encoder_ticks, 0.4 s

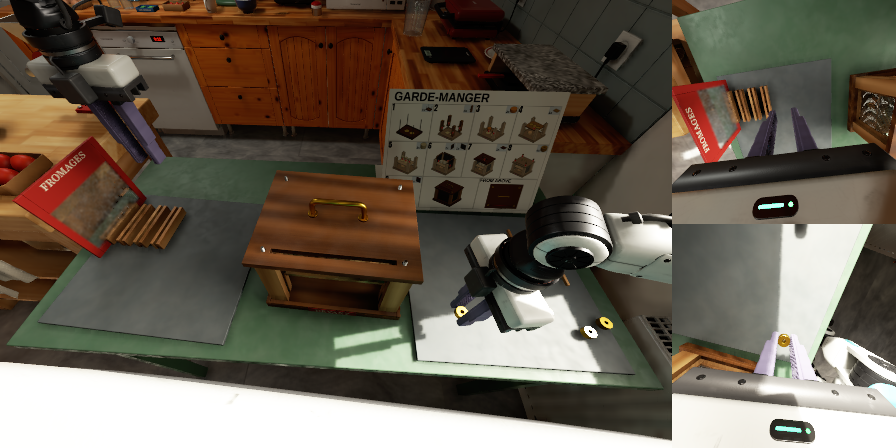R joints 77 59 -93 133 75 -84 -25, 319 -213 70, 0 1 -100, -98 -17 0, 21. L joints 118 57 -116 80 -75 91 19, 506 411 237, 1 0 -100, -1 -100 0, 27. Torso joints 400. Base. Head 6 53. Camera 144 7 541, 60 6 -80, 10 -99 0
2921,2721,991,3560,2904,1095,1759,21,3395,2698,728,2954,1195,3082,2260,27,400,0,0,2048,2113,2647

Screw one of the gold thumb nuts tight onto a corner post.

2981,2716,1022,3515,2980,1062,1530,16,3394,2699,728,2954,1195,3081,2261,27,401,0,0,2048,2113,2647
